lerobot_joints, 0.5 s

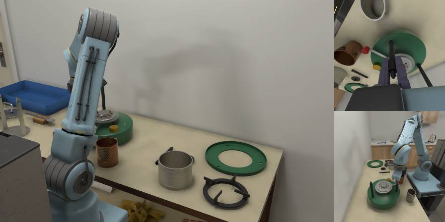R joints 7 24 55 111 -41 67 -110, 411 252 170, 0 0 -100, 49 87 0, 12. Torso joints 455. Camera -472 -569 668, 81 41 -41, 46 -89 1
{"j1.pos": 6.5, "j2.pos": 23.9, "j3.pos": 54.7, "j4.pos": 110.7, "j5.pos": -41.4, "j6.pos": 67.0, "j7.pos": -110.3, "grip.pos": 17, "t1.pos": 455.0}

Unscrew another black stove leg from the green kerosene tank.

{"j1.pos": 13.2, "j2.pos": 30.1, "j3.pos": 66.4, "j4.pos": 109.9, "j5.pos": -51.7, "j6.pos": 72.1, "j7.pos": -159.8, "grip.pos": 0, "t1.pos": 455.5}
